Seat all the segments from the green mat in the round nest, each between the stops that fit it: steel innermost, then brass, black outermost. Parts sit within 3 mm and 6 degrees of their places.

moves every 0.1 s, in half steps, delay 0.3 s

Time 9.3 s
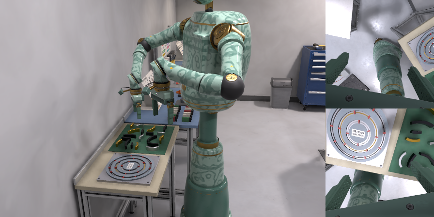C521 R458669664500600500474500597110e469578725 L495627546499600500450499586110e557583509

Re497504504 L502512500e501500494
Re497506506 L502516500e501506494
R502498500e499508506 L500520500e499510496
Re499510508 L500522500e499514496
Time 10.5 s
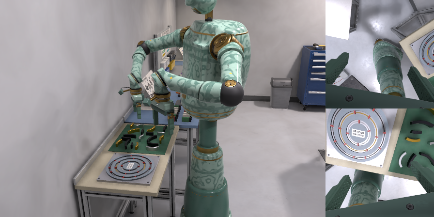C521 R458669664500600500474500597110e468583729 L495640546499600500450499586110e556591506

Re497516508 L500542500e500534498
Re499518508 L502544500e500536498
Re499518508 L502546500e500536498
Re499516506 L500542500e500536498
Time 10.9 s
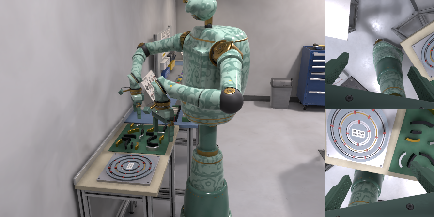C521 R458669664500600500474500597110e468586730 L495648546500600500450499586110e556596506

Re499514506 L500536500e498534498
Re499516506 L502536500e498534498
Re499518506 L502540500e498536498
Re499518506 L500542502e498538498
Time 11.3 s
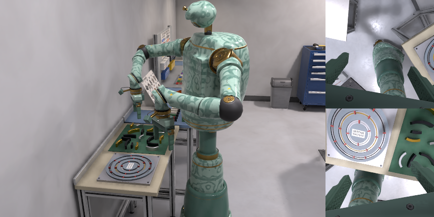C521 R458669664500600500474500597110e467590732 L495658546499600500450499586110e556605506

Re499518506 L500542502e498538498
R502498500e499518506 L500540500e498538498
Re499518504 L500542500e500540498
Re499518504 L502538500e500536498
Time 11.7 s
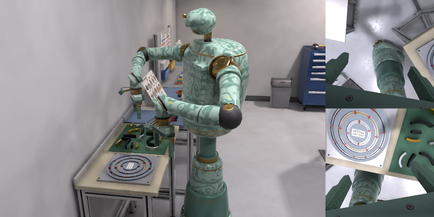C521 R458669664500600500474500597110e467593733 L495666546499600500450499586110e556611505

Re499516504 L502536500e498534498
Re499516504 L500538500e498536498
Re499518504 L500540500e498538498
Re500518502 L500540500e498536498
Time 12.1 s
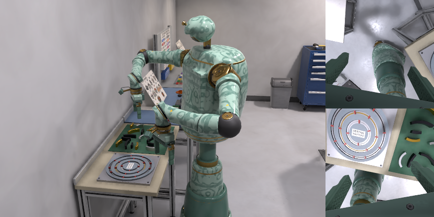C521 R458669664500600500474500597110e467597734 L495674546499600500450499586110e555619505

Re500516502 L502540500e498536498
Re500516502 L500538500e498536498
R502502500e500518502 L500538500e498536498
Re500518502 L500536500e498534498
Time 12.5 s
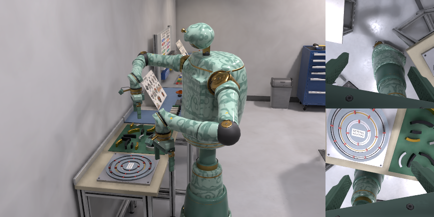C521 R458669664500600500474500597110e467601735 L495683546499600500450499586110e555627504

Re500516502 L502534500e499532496
Re500518502 L502532500e497534495
Re500520502 L500530500e497534495
Re500516502 L500526500e498530498
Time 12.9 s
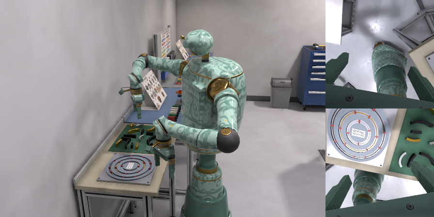C521 R458669664500600500474500597110e467604735 L495691546499600500450499586110e555634504

Re500510500 L500522500e498522498
Re500508500 L502522500e498518498
Re500510500 L502520500e498518498
R500502500 L500516502e498514498
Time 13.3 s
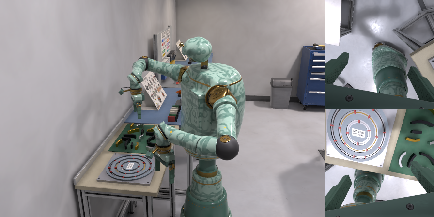C521 R458669664500600500474500597110e467608736 L495697546499600500450499586110e554641503

L500512502e498510500
L500508500e500504498
L502506500e500502498
Le500504500
